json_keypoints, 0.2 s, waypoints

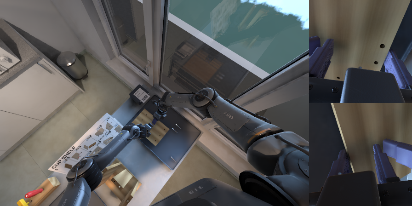R 394 -115 55, -18 38 -91, -40 82 42, 45. L 349 -23 54, 9 -18 -98, -43 88 -20, 91. Base. Camera 209 -21 1050, 30 -13 -94, -40 -92 0
{"right": {"points": [416.2, -159.9, 164.3, 407.0, -141.1, 41.7, 381.3, -88.0, 69.1]}, "left": {"points": [338.6, -0.9, 171.9, 325.7, 25.9, 43.1, 373.1, -71.7, 65.7]}, "base": [0.0, 0.0, 0.000]}

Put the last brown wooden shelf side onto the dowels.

{"right": {"points": [408.6, -150.8, 161.9, 395.9, -125.4, 41.1, 371.3, -75.7, 70.4]}, "left": {"points": [339.1, -11.3, 175.4, 328.9, 8.7, 45.7, 374.9, -85.4, 72.7]}, "base": [-37.5, -7.7, 0.000]}
